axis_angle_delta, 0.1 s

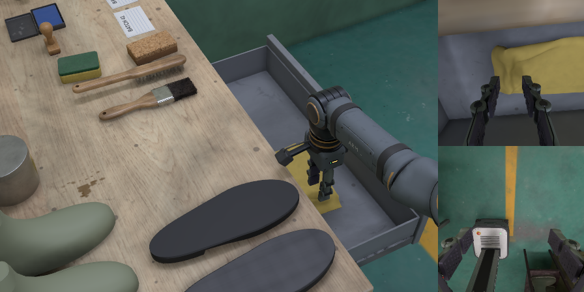R 641 -216 1015, 0 0 -100, 0 -100 0, 106. L 378 419 807, 1 -1 -100, 100 -8 1, 35. Camera -184 854 1694, 63 -24 -74, -41 -91 -6

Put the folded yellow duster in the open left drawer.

right position: 0.0 0.0 0.0; rotation: -0.74 -0.06 0.67 0.1
left position: 0.1 0.0 0.2; rotation: -0.01 0.99 0.10 0.1; gripper: 3.4
